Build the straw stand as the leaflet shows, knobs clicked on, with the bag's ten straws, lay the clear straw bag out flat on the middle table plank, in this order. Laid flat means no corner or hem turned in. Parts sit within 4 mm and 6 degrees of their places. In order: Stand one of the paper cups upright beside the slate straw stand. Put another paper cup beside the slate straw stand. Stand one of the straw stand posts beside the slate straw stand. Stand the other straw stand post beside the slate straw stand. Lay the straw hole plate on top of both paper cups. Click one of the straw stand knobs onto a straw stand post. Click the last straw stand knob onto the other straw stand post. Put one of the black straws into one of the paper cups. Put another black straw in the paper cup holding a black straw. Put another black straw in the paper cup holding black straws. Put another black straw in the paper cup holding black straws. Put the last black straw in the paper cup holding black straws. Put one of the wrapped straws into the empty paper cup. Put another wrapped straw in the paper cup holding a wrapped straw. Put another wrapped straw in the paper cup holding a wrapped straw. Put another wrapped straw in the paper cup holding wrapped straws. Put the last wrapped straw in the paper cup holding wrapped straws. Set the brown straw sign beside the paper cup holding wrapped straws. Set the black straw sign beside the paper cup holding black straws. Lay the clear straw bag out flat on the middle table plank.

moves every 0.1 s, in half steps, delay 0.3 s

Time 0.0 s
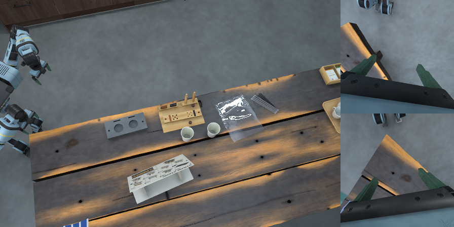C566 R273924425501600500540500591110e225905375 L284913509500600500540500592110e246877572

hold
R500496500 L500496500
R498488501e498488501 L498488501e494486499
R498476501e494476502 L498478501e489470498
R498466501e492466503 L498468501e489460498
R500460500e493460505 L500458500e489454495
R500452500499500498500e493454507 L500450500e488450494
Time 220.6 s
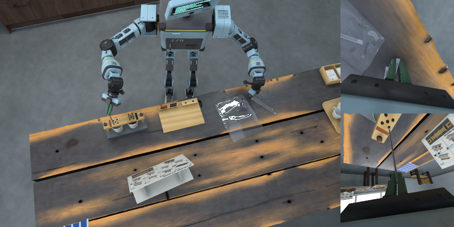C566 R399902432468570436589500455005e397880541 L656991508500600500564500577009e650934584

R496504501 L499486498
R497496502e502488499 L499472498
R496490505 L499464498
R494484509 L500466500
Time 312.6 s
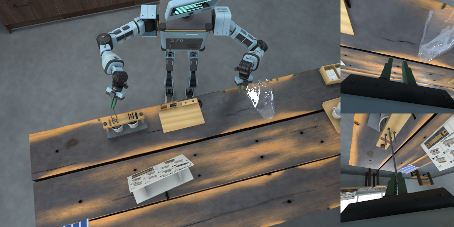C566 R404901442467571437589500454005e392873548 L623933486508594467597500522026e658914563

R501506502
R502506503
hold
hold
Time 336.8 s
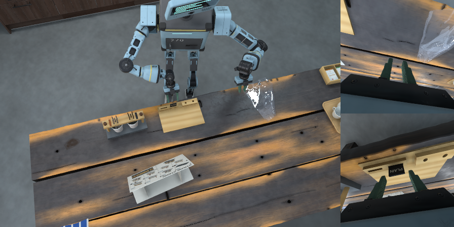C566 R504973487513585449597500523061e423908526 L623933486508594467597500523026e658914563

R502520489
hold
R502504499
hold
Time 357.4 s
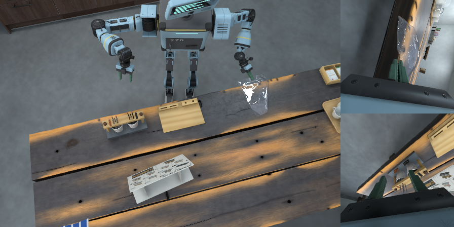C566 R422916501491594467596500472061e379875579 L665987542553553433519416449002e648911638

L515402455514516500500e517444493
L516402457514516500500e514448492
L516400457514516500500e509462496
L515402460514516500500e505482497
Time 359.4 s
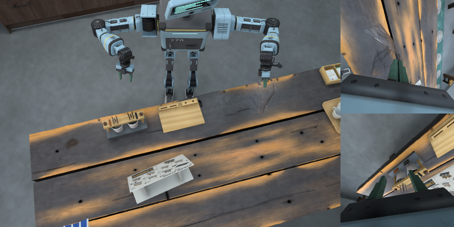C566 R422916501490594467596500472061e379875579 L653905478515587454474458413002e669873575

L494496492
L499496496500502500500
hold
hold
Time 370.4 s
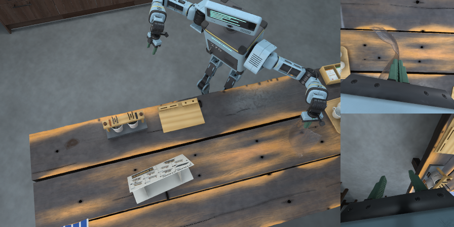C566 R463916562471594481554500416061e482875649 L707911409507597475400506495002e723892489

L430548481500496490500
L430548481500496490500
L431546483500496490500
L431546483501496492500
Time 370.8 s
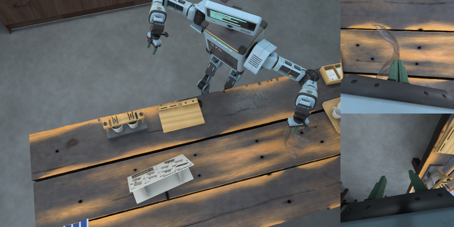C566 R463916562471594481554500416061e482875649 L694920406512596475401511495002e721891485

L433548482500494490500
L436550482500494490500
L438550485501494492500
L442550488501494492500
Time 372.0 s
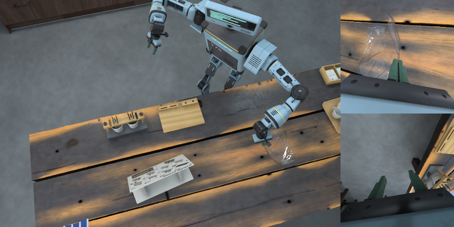C566 R463915562471594481554500416061e482875649 L655953395535591479407532483002e692875450

L465542493500496497500e429494477
L465544493500496497500e426500479
L464544491500496497500e424506483
L467546492500496497500e426512486
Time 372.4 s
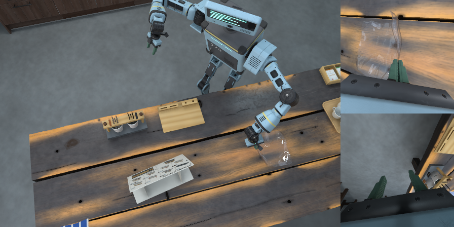C566 R463916562471594481554500416061e482875649 L646964393539590482409536480002e674871442

L468542493500496497500e429516490
L471542494e438524493
L473534493e456526497
L478532496e466528497
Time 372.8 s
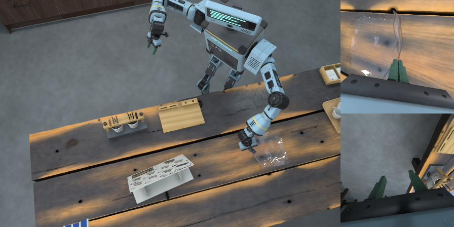C566 R463916562471594481554500416061e482875649 L638975391542589484410538477002e658873438

L480528497500500500500e460518499
L480528497e445510502
L482522496e444502504
L488514497e456500504
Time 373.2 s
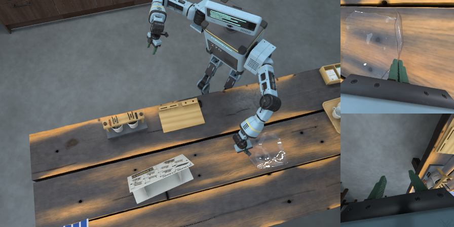C566 R463915562471594481554500416061e482875649 L633981390543589485411539477002e647878437

L496508498e472500503
L498500497e485496503
hold
hold
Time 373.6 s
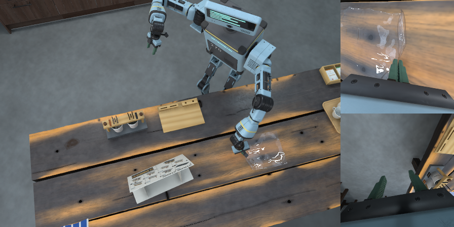C566 R463916562471594481554500416061e482876649 L629986389543589485411539477002e637880438

hold
hold
L500500500500500500520
hold
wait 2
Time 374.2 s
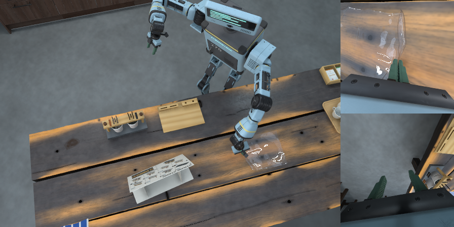C566 R463916562471594481554500416061e482875649 L629987389543589485411539477002e635879438

hold
hold
hold
hold
L488496497
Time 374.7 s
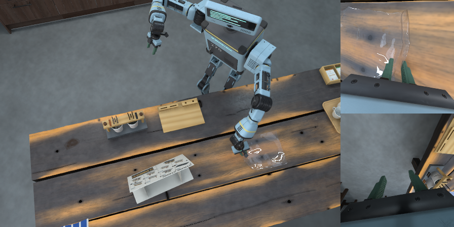C566 R463916562471594481554500416061e482875649 L629987389543589485411539477022e635879438

L474490494
L467478492
L470466492
L479442495e520468498
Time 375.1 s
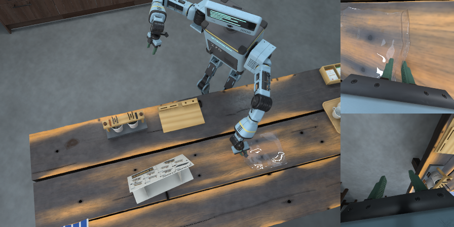C566 R463916562471594481554500416061e482875649 L629986388543589485411539477022e634879438

L492420499e538452495
L499410498
L497416500
L497434500e525462504
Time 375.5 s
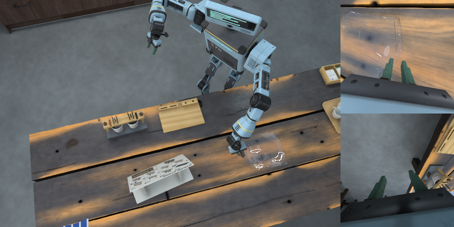C566 R463916562471594481554500416061e482875649 L622979387543589485411539477022e634876438

L499454498e526482501
L502470499e517490500
L501486502
L499490498
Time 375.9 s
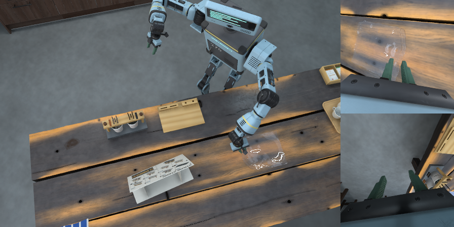C566 R463915562471594481554500416061e482875649 L622963387543589484411539477022e641865438

L500496500
hold
hold
hold
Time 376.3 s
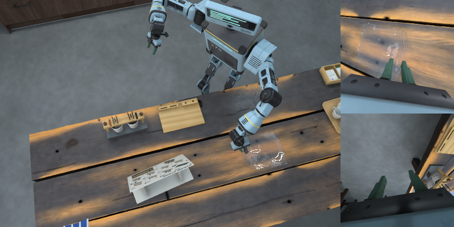C566 R463915562471594481554500416061e482875649 L622957387543589485411539477022e643863439

L504498517500500503528
L510496537499500506500
L519492560497498510500
L524490579495498511500
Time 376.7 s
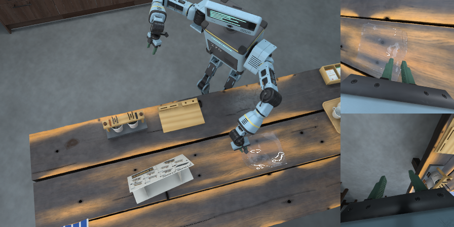C566 R463916562471594481554500416061e482875649 L622957387543589485411539477022e643863439

L527490589497498512500
L526490592497498512500
L525490590498498514500
L527488589499500513500
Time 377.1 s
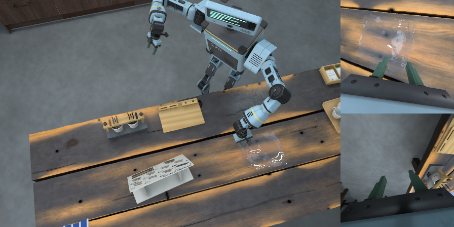C566 R463916562471594481554500416061e482875649 L626955401537591482408532475050e654856440

L527490589498500511500
L526490585498498511500
L521492571499498508500
L517494554497498507500
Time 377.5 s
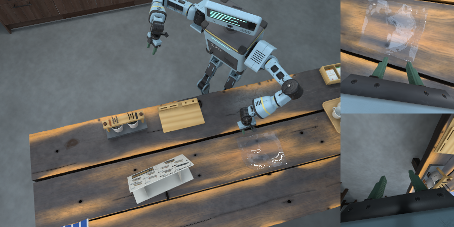C566 R463916562471594481554500416061e482875649 L631953421527594480406522474050e672852445

L510496535498500504500
L506498518501500502500
L503500508
L501500504500500500500
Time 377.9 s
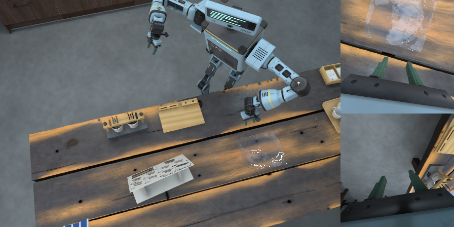C566 R463916562471594481554500416061e482875649 L635951435521595478405515473050e686854451

hold
hold
hold
L521494495497500502500
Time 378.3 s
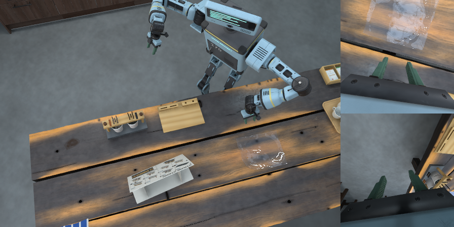C566 R463916562471594481554500416061e482875649 L635951437520596478405514473050e688855452

L539490492493500505500
L546488492492500506500e542476539
L552488490491500504500e510430537
L555486488489500505500e499416543
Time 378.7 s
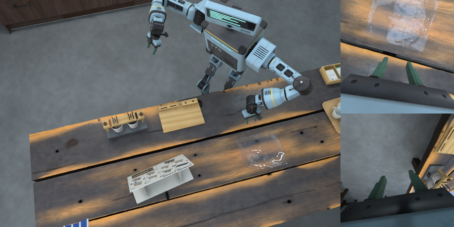C566 R463916562471594481554500416061e482875649 L638950436519595477405513473050e690855453

L565484488487500507500e506420553
L583478485486500508500
L594474484484500509500
L596476483484498509500
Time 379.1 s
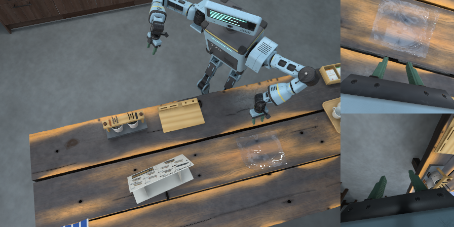C566 R463916562471594481554500416061e482875649 L648948434515595471404507473050e696845462

L593476482484498509500
L593476482484500509500
L584478487484500509500
L569482490487500507500
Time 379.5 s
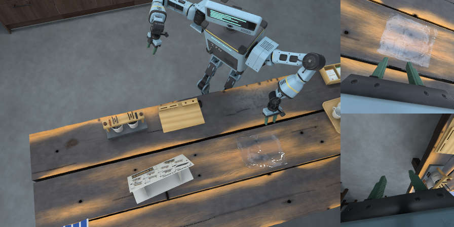C566 R463916562471594481554500416061e482875649 L669942430508591459404496472050e699830477

L546488492491500504500
L527494493
L513498498
L506498498500500500500
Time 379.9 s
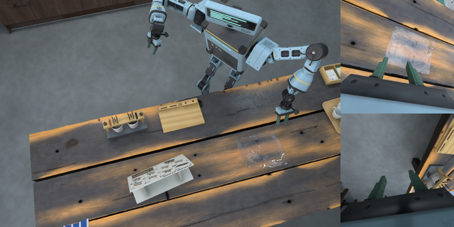C566 R463916562471594481554500416061e482875649 L685938428503587450404487473050e705827492

hold
hold
hold
L500500500
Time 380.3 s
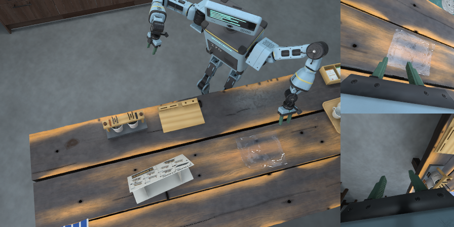C566 R463916562471594481554500416061e482875649 L687938427502586449405486474050e706826494

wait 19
L490510485500498500530
L476520470502496499500
L461530449503494498500e491534433
L451538435505494497500e485544417
L446544428505492497500e479554412
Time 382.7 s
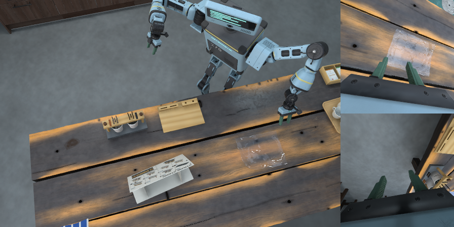C566 R463916562471594481554500416061e482875649 L687938427502586449405486473050e707827493

L446544428505492497500e481564418
L446542428505492497500e488574428
L445540426505494497500e495590437
L446544428505494497500
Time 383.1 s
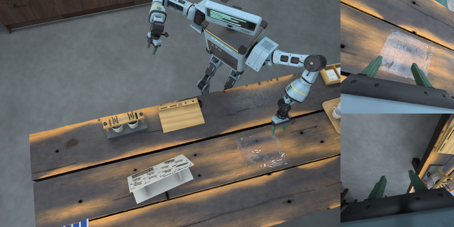C566 R463916562471594481554500416061e482875649 L677946413507587452406490468080e703836476

L444544429506492498500
L453534438503494498500
L468528452503494498500
L473526455502494499500e495668506
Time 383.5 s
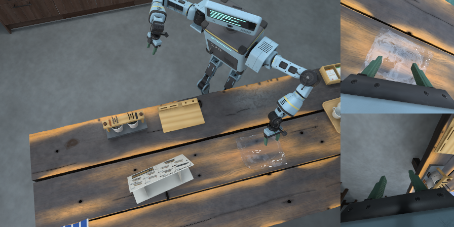C566 R463916562471594482554500416061e482875649 L666955397512589456408494463080e701856462

L468530452502494499500e457656494
L455534441502494496500e426630482
L454540442502496496500
L459542450502496496500
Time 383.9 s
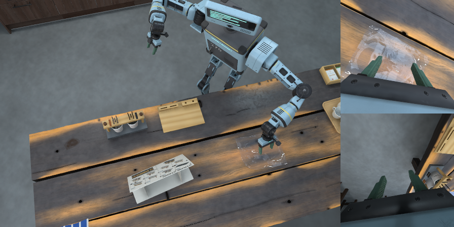C566 R463916562471594481554500416061e482875649 L658962387515591461409496458080e703891460

L470544465
L479546478
L485548486
L489546491
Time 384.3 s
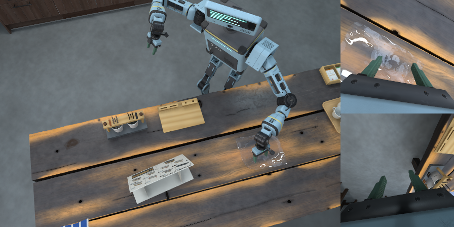C566 R463916562471594481554500416061e482875649 L650970376517592464411499454080e686913455

L487540492
L487530492
L485524493
L485522493
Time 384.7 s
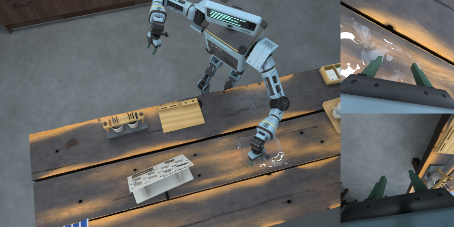C566 R463916562471594481554500416061e482875649 L645981372519592465411500454080e678919454

L485520493
L488516494
L492512496
L495506496
